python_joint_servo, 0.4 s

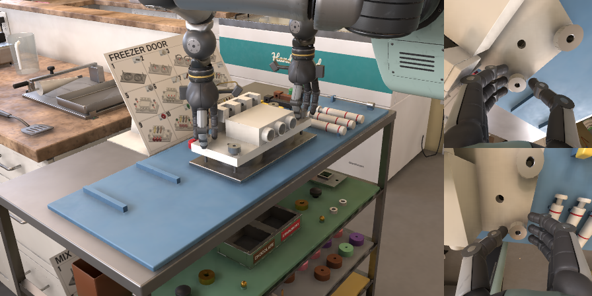R joints 110 29 -128 118 -57 3 -108, 446 -151 95, 0 0 -100, 22 -98 0, 35, tips 0 -27 145, 23 25 146, 0 25 146, -23 25 147. L joints 96 27 -111 95 -72 4 106, 541 140 94, 0 0 -100, -63 78 0, 36, tips 0 28 145, 23 -25 147, 0 -26 147, -23 -25 146. Torso joints 852. Base. Camera -231 931 566, 61 -67 -42, -75 -66 -4
right.servo_j([1.922, 0.501, -2.238, 2.057, -1.000, 0.054, -1.891])
right.gripper.move(0.035)
right.move_thumb(0.000, -0.027, 0.145)
right.move_index(0.023, 0.025, 0.146)
right.move_middle(0.000, 0.025, 0.146)
right.move_ring(-0.023, 0.025, 0.147)
left.servo_j([1.681, 0.472, -1.931, 1.650, -1.256, 0.067, 1.852])
left.gripper.move(0.036)
left.move_thumb(0.000, 0.028, 0.145)
left.move_index(0.023, -0.025, 0.147)
left.move_middle(0.000, -0.026, 0.147)
left.move_ring(-0.023, -0.025, 0.146)
torso.move(0.852)
base.move(0.000, 0.000, 0.000)

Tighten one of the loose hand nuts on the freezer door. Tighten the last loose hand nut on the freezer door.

right.servo_j([1.964, 0.464, -2.320, 2.061, -0.912, 0.061, -2.826])
right.gripper.move(0.027)
right.move_thumb(0.000, -0.023, 0.145)
right.move_index(0.023, 0.020, 0.146)
right.move_middle(0.000, 0.020, 0.146)
right.move_ring(-0.023, 0.020, 0.147)
left.servo_j([1.632, 0.488, -1.874, 1.640, -1.289, 0.031, 2.778])
left.gripper.move(0.026)
left.move_thumb(0.000, 0.022, 0.145)
left.move_index(0.023, -0.019, 0.147)
left.move_middle(0.000, -0.021, 0.147)
left.move_ring(-0.023, -0.021, 0.146)
torso.move(0.855)
